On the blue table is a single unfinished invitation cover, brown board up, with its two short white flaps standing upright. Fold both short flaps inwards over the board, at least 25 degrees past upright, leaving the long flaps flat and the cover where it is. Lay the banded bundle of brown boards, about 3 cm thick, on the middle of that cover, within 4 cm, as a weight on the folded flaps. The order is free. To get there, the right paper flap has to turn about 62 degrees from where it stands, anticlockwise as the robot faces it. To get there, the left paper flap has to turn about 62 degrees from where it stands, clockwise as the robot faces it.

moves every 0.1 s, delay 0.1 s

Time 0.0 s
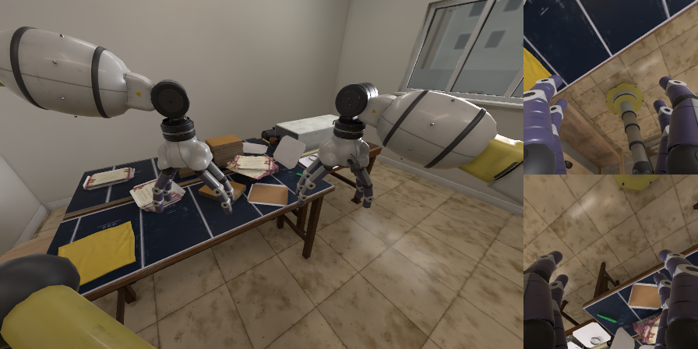C531 R565603385500600500400500503202t529383735i529616735m471616735r471384735e637550296 L443601374500600500600500497202t529617735i529383734m471383734r471617734e340490323

hold
Lt500502499i500498499m500498499r500502499
Lt500511493i500489494m500489494r500511494
Lt500521485i500478487m500478487r500522487
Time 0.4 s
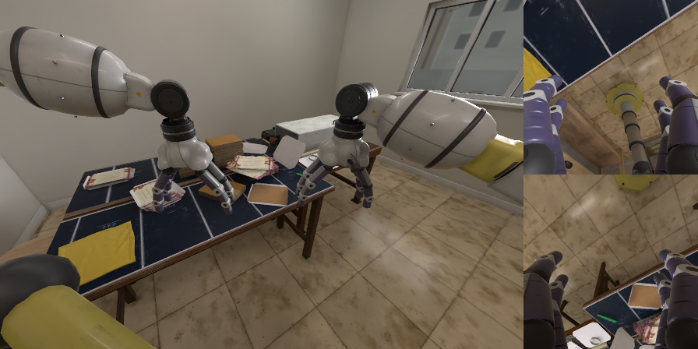C531 R565603385500600500400500503202t529383735i529616735m471616735r471384735e637550296 L443601374500600500600500497202t529620733i529380733m471380733r471620733e340490323

Lt500525481i500473483m500473483r500527483
Lt500520485i500479486m500479486r500521486
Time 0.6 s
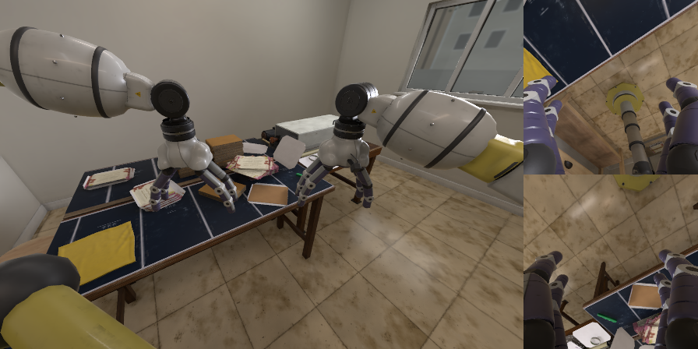C531 R565603385500600500400500503202t529383735i529616735m471616735r471384735e637550296 L443601374500600500600500497202t529637720i529363723m471363723r471637723e340490323

Lt500510492
Lt500504496
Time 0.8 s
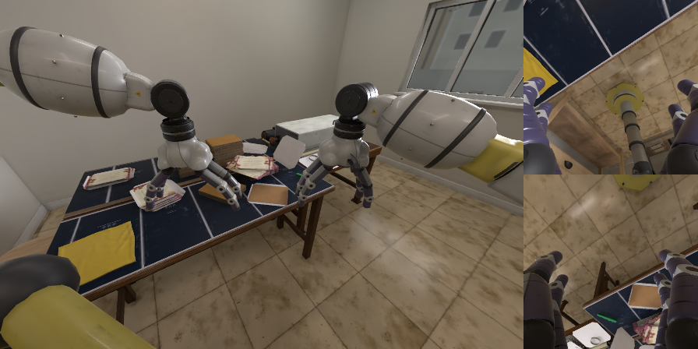C531 R565603385500600500400500503202t529383735i529616735m471616735r471384735e637550296 L443601374500600500600500497202t529647713i529353716m471353716r471647716e340490323

Lt500500499
hold
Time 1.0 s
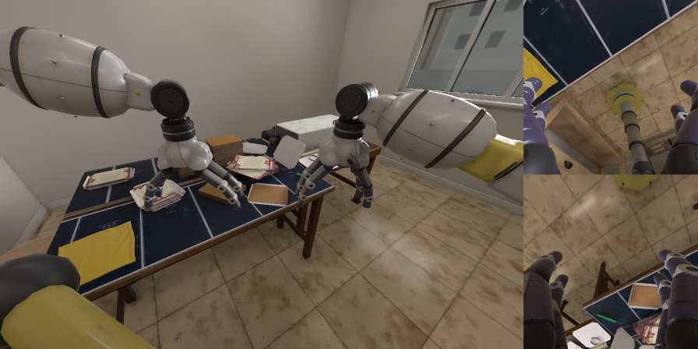C531 R565603385500600500400500503202t529383735i529616735m471616735r471384735e637550296 L443601374500600500600500497202t529648711i529352715m471352715r471648715e340490323

L498502500501500499500t500499500
L494504501502500498500
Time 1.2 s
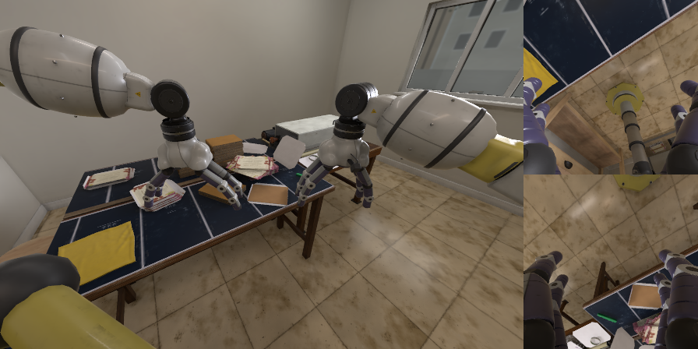C531 R565603385500600500400500503202t529383735i529616735m471616735r471384735e637550296 L443601374500600501600500497202t529647712i529352715m471352715r471648715e340490323

L487509502503500495500
L482513503505501492500
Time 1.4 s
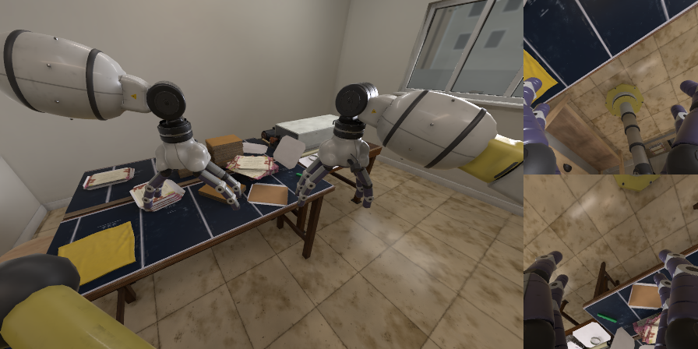C531 R565603385500600500400500503202t529383735i529616735m471616735r471384735e637550296 L441603375503600503600497497202t529647711i529352715m471352715r471648715e334494321

L479516504506501491500e454539481
L479517503506501491500e457536476
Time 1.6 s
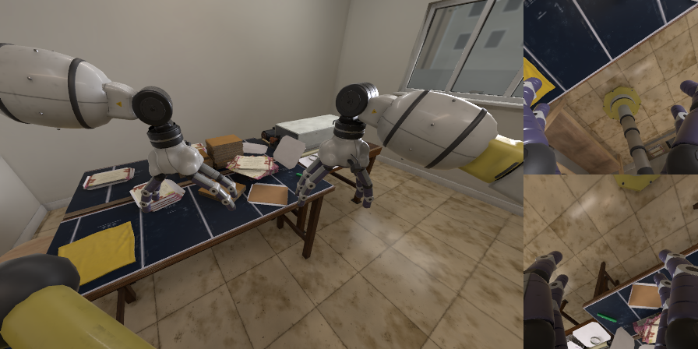C531 R565603385500600500400500503202t529383735i529616735m471616735r471384735e637550296 L437607376511599507599490495202t529647711i529352715m471352715r471648715e324503317

L480517503507501491500e459540474
L482514502506500493500e463546480
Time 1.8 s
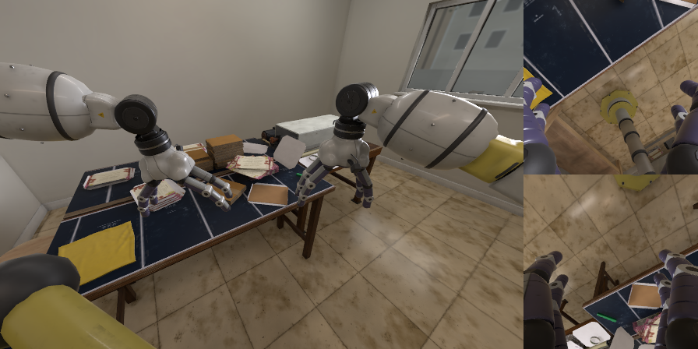C531 R565603385500600500400500503202t529383735i529616735m471616735r471384735e637550296 L432610377518598511598482494202t529647711i529352715m471352715r471648715e314512311

L487511502504500496500e474540489
L492508502503500498500e483531493
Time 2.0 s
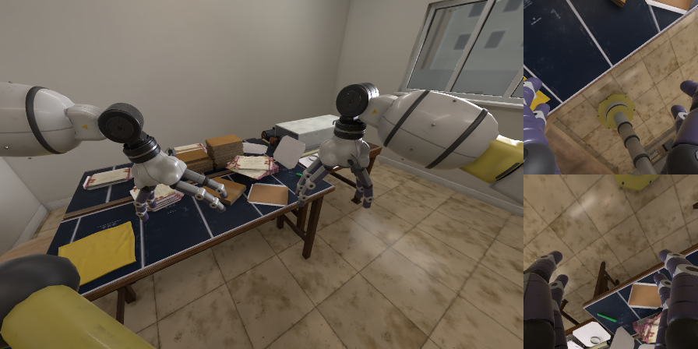C531 R565603385500600500400500503202t529383735i529616735m471616735r471384735e638550296 L430613377523596514597478493202t529647711i529352715m471352715r471648715e308524308

L493506502503500498500e486528493
L491506501503500498500e485534493
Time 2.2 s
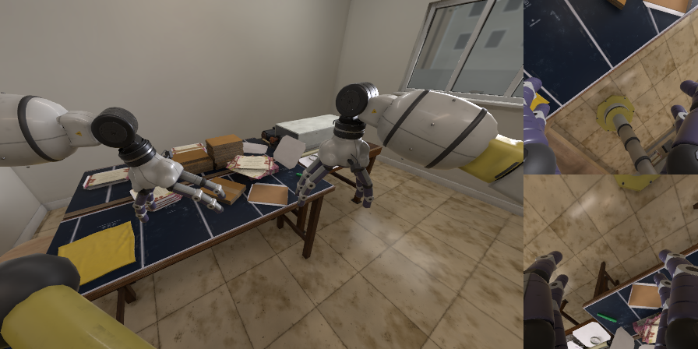C531 R565603385500600500400500503202t529383735i529616735m471616735r471384735e637550296 L428614378525595516597476492202t529647711i529352715m471352715r471648715e304531307

L491507501502501498500
L496508501502501498500e492519493
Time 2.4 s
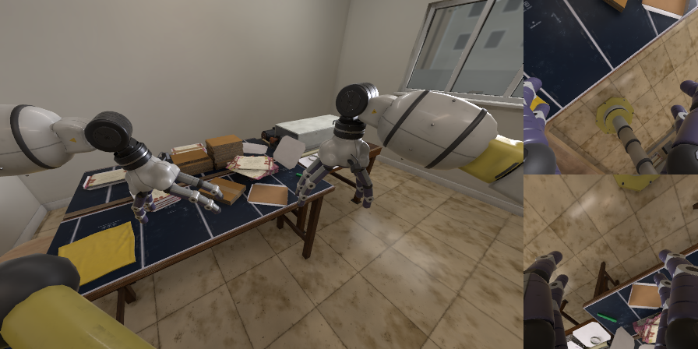C531 R565603385500600500400500503202t529383735i529616735m471616735r471384735e637550296 L427616378528594518596474490202t529647711i529352715m471352715r471648715e301542306

L496508501502501498500e496484483
L491506501503500498500e497464473
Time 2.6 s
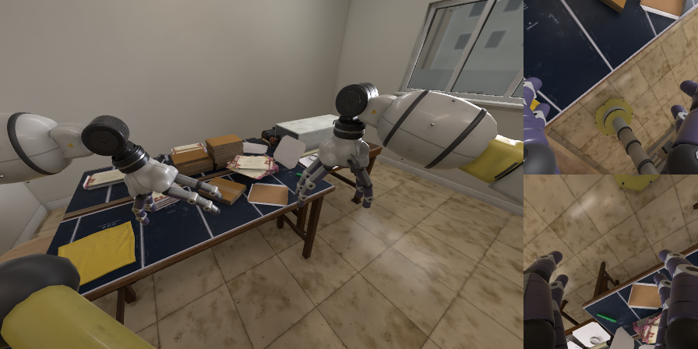C531 R565603385500600500400500503202t529383735i529616735m471616735r471384735e637550296 L426617378530594519595472489202t529647711i529352715m471352715r471648715e300540302

L488510506504500496500e495475472
L489518513505501494500e492497477
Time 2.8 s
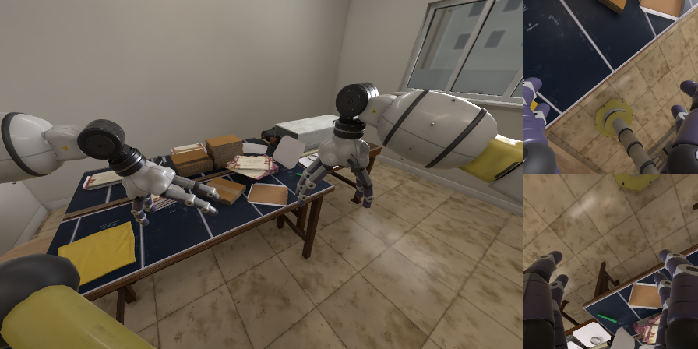C531 R565603385500600500400500503202t529383735i529616735m471616735r471384735e637550296 L424619380532592521595470488202t529647711i529352715m471352715r471648715e299534297

L500520519504501494500e494522498
L511517522502501497500e499540521
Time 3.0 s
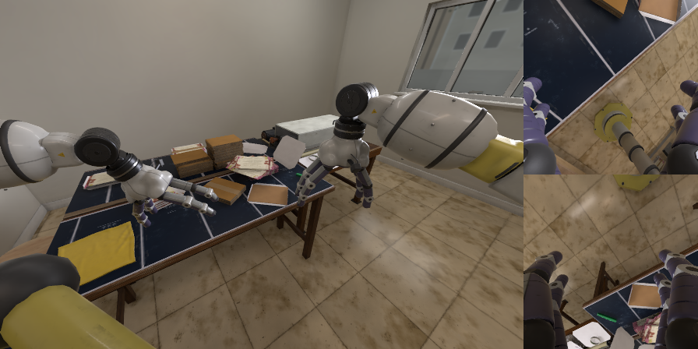C531 R565603385500600500400500503202t529383735i529616735m471616735r471384735e637550296 L424623384538590523593465486202t529647711i529352715m471352715r471648715e297538296

L515511519
L513507512500500502500
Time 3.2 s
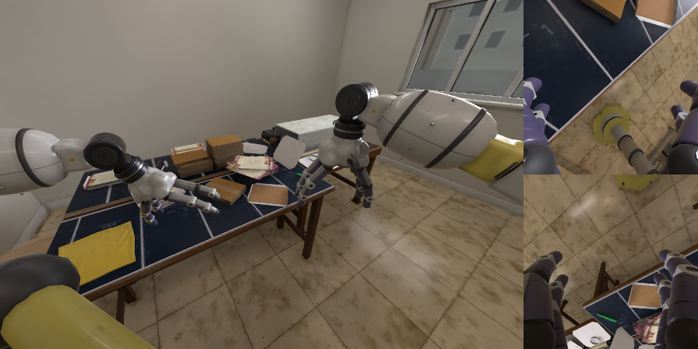C531 R565603385500600500400500503202t529383735i529616735m471616735r471384735e637550296 L427626388538590523592464485202t529647711i529352715m471352715r471648715e298549302

L509503508500499502500
L508503507500499502500
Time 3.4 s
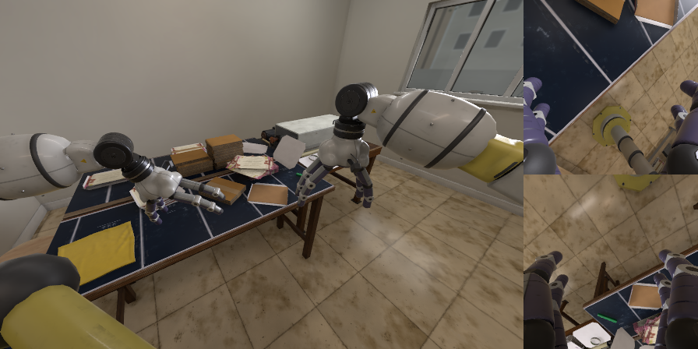C531 R565603385500600500400500503202t529383735i529616735m471616735r471384735e637550296 L429627390537590522593465485202t529647711i529352715m471352715r471648715e299560308

L509504507500499502500
L509504507499499502500
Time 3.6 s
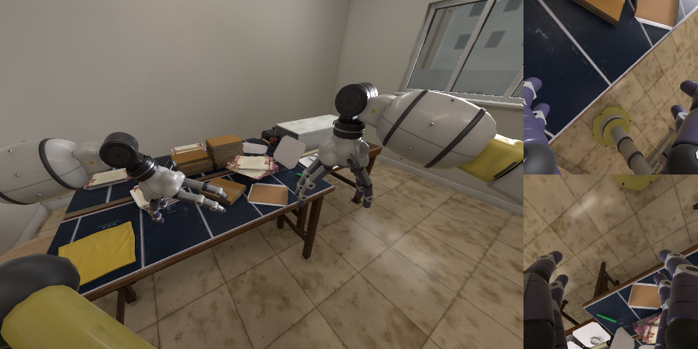C531 R565603385500600500400500503202t529383735i529616735m471616735r471384735e637550296 L431627391537590522593466485202t529647711i529352715m471352715r471648715e302574312

L510504507
L510504507499500502500
